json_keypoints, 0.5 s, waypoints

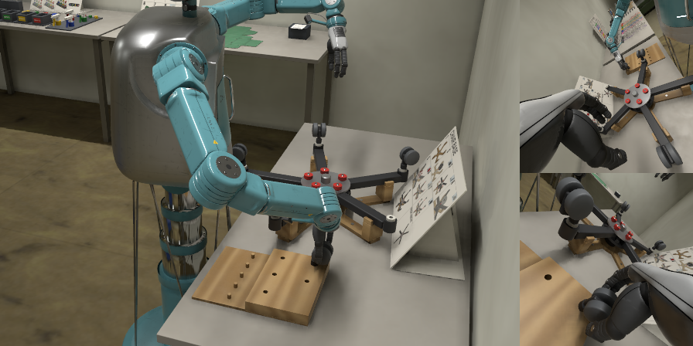R 400 -274 75, 0 0 -100, 29 96 0, 57, tips 15 11 124, 23 83 125, 7 83 125. L 468 344 365, 0 0 -100, -25 97 0, 58, tips 15 -11 124, 24 -83 125, 7 -83 125. Base. Camera 251 -1534 941, -1 89 -46, 100 2 2
{"right": {"points": [400.8, -274.2, 195.4, 389.0, -311.2, 75.5, 411.7, -237.4, 75.3], "thumb": [15.2, 10.5, 124.5], "index": [23.5, 82.9, 125.3], "middle": [6.9, 82.7, 125.2]}, "left": {"points": [467.5, 344.1, 484.8, 457.8, 381.6, 364.7, 477.6, 306.4, 364.8], "thumb": [14.9, -10.5, 124.3], "index": [24.2, -83.1, 125.5], "middle": [6.8, -83.3, 125.5]}, "base": [0.0, 0.0, 0.000]}

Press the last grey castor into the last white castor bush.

{"right": {"points": [399.4, -273.7, 195.6, 390.7, -304.1, 75.6, 409.2, -244.0, 75.5], "thumb": [15.4, 17.6, 124.5], "index": [23.5, 74.4, 125.4], "middle": [6.9, 74.3, 125.2]}, "left": {"points": [466.5, 344.4, 484.6, 456.6, 382.1, 364.6, 476.7, 306.9, 364.6], "thumb": [14.8, -10.6, 124.3], "index": [24.2, -83.3, 125.5], "middle": [6.9, -83.5, 125.5]}}
